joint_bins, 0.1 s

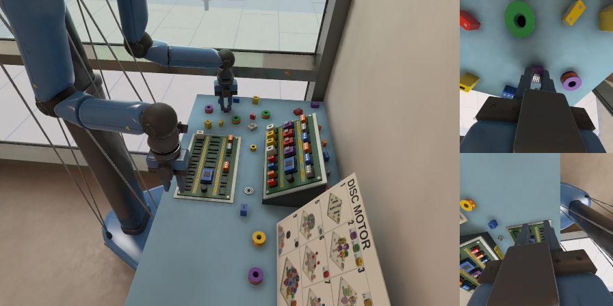R joints 19 -27 130 0 -103 71, 255 -277 167, 0 0 -100, -100 1 0, 30. L joints 16 -14 94 0 -81 -95, 327 286 22, 0 0 -100, -98 -19 0, 23. Torso joints 830. Base. Camera 452 -717 761, -8 69 -72, 99 10 0

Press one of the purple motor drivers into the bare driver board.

128 128 128 128 128 128 81 128 128 128 128 128 128 0 128 128 128 128
